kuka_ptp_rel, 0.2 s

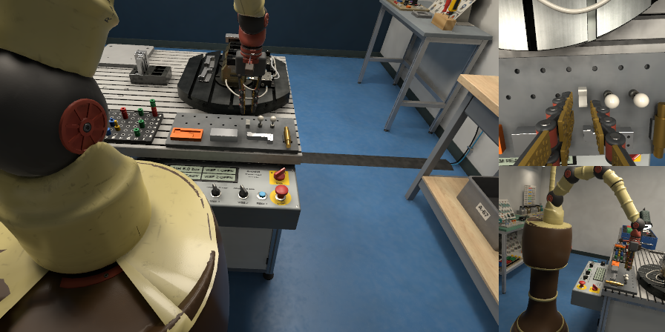R joints 32 36 32 72 0 40 -20, 589 -350 997, 0 0 -100, -22 -98 0, 22. Torso joints 410. Base. Camera -250 -154 1505, 72 -18 -67, -21 -98 4

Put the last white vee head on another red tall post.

PTP_REL {A1 0.19, A2 1.09, A3 0.21, A4 -0.59, A5 0.02, A6 -0.71, A7 -0.20}
